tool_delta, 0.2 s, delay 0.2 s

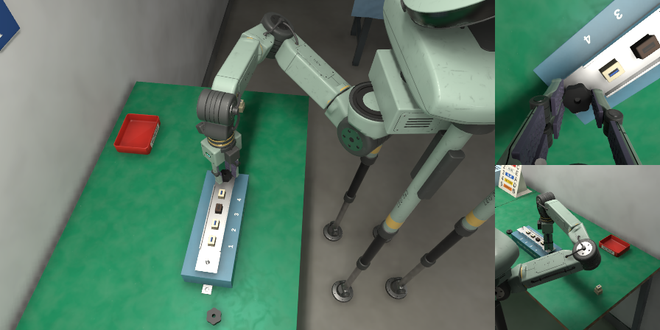R -71 758 516, 0 100 0, -73 0 -69, 33. Base. Camera 857, -1 81 58, 100 2 0

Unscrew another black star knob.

R499500500500500387467 B500500500
